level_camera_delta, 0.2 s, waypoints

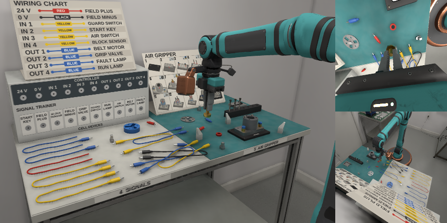R 161 362 1024, -1 100 0, 50 0 -87, 11. Base. Camera 485, 1 35 94, 100 -2 0

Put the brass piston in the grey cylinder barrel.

R582493517500500499490 B500500500
